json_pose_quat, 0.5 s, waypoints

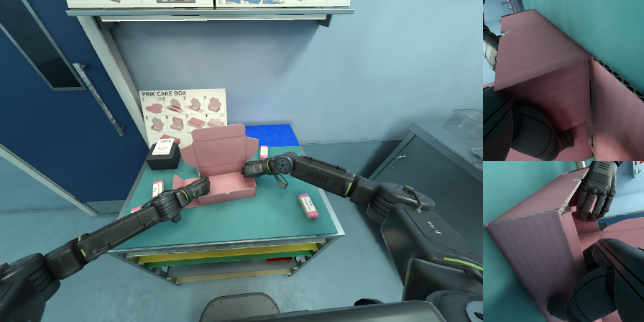R 569 -81 904, 53 12 -84, -8 99 8, 11, tips 12 27 104, 17 51 105, 3 51 106, -11 50 103, -24 48 92. L 544 122 899, 86 10 -51, -11 99 1, 0, tips 9 -34 103, 17 -44 105, 5 -43 106, -11 -43 101, -23 -42 91. Base. Head -5 46. Camera 128 -8 1452, 69 -6 -72, -9 -100 0
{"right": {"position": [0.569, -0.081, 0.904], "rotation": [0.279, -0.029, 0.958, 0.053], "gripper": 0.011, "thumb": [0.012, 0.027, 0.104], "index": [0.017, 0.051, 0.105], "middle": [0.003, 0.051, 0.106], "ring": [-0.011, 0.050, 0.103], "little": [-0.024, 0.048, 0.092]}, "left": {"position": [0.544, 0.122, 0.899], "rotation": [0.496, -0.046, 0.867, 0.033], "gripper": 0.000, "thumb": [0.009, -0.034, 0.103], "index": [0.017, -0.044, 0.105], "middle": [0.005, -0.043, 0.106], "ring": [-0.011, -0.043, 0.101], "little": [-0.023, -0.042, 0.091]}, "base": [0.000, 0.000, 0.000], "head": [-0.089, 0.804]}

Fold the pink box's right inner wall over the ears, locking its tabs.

{"right": {"position": [0.571, -0.084, 0.897], "rotation": [0.351, -0.013, 0.932, 0.087], "gripper": 0.000, "thumb": [0.019, 0.064, 0.083], "index": [0.016, 0.026, 0.093], "middle": [0.004, 0.037, 0.099], "ring": [-0.010, 0.041, 0.099], "little": [-0.022, 0.042, 0.091]}, "left": {"position": [0.547, 0.122, 0.891], "rotation": [0.524, -0.042, 0.851, 0.027], "thumb": [0.018, -0.070, 0.079], "index": [0.016, -0.024, 0.094], "middle": [0.004, -0.031, 0.099], "ring": [-0.010, -0.040, 0.100]}, "head": [-0.092, 0.803]}
